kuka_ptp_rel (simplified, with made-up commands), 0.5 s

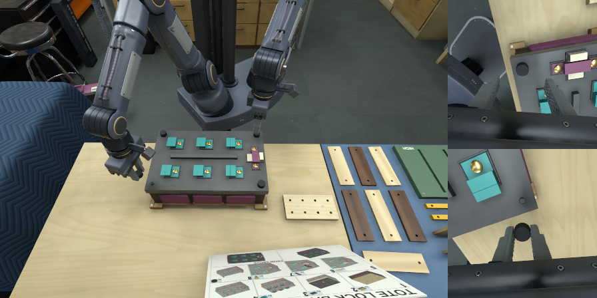R joints 39 7 -18 100 -11 57 -91, 255 -549 177, 1 0 -100, 63 -77 1, 23. L joints -58 41 -5 92 -10 64 98, 323 -130 202, 0 0 -100, 63 -78 0, 66. Torso joints 530. Base. Camera 692 -527 770, -49 33 -81, 57 82 -1

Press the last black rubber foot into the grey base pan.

R: PTP_REL {A1 -2.66, A2 1.72, A3 1.58, A4 1.09, A5 -1.38, A6 -1.82, A7 5.33}
R: GRIP(0.8)
L: PTP_REL {A1 -0.05, A2 -0.07, A3 0.00, A4 0.20, A5 -0.02, A6 -0.13, A7 0.08}
L: GRIP(69.5)
